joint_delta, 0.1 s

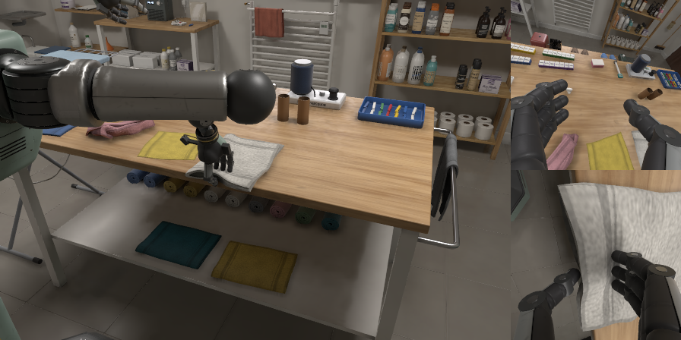R joints 86 70 -102 120 -65 -22 135, 489 -339 855, 31 0 -95, 95 1 31, 42, tips 0 -31 145, 23 29 147, 0 29 147, -23 29 147. L joints 137 24 -124 96 -42 -8 -105, 737 77 1246, 81 -20 -55, -10 -97 20, 76, tips 0 48 145, 23 -46 147, 0 -46 147, -23 -46 147. Torso joints 718. Camera -398 -818 1466, 80 32 -51, 37 -93 -1

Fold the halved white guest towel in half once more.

R516454510440435579510489t500506500i500495500m500494500r500494500 L499500500499500501499499t500500500i500501500m500500500r500500500
